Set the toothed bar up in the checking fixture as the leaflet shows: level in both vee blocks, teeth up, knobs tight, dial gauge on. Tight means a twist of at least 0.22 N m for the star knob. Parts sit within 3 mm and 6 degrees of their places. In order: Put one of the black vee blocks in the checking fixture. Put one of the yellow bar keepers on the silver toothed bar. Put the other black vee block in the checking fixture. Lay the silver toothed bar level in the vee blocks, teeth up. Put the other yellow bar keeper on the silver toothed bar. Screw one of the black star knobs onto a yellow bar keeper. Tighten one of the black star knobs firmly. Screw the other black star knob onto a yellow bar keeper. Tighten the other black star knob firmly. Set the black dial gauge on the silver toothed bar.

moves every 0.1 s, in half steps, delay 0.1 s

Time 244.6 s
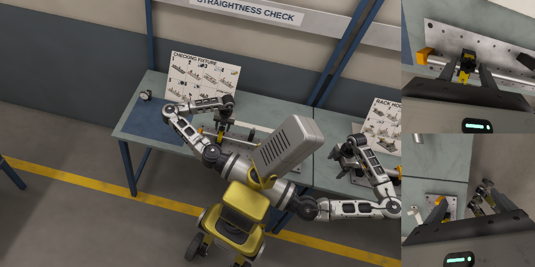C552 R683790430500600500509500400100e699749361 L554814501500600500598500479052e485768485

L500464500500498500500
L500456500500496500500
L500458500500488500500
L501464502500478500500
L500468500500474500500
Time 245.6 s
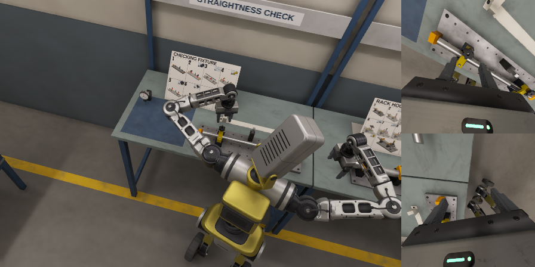C552 R683791430500600500509500400100e699749361 L554795501500600501599500516052e487762486

L500484500500480500500
L500488500500488500500
L500492500500494500500
hold
hold
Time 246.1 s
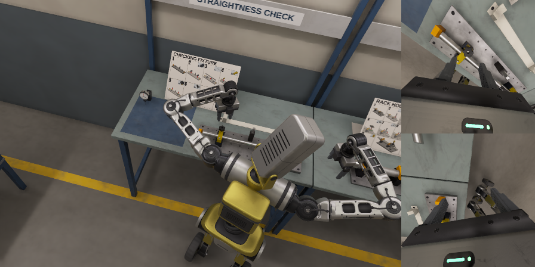C552 R683790430500600500509500400100e699749361 L554792501500600500596500527052e488762487

hold
B500500501
B499500506
B499500512
B499500519
B498500525
R499500503500498500500 B498500531
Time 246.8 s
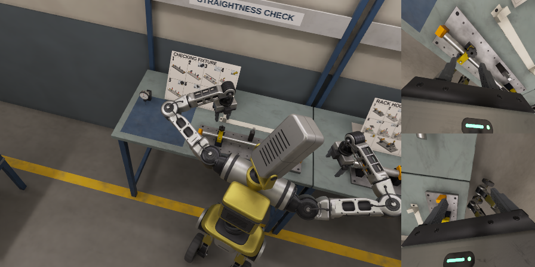C552 R681791435500600500514500401100e700749368 L549792500500600500595500531052e482762481

B497500536
B497500542
B496500548
L497500499 B496500553
B496500558
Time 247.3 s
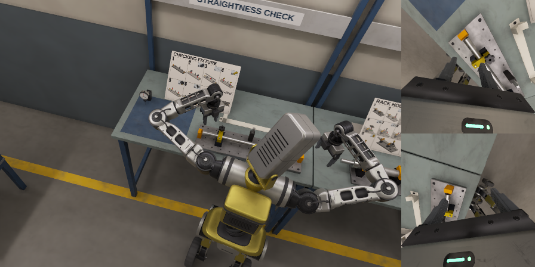C552 R671791450500600500530500405100e700749388 L531792493500600500589500546052e467762462

B496499562
B495499566
R500500500 L500500500 B495500569
B494500573
B494500576
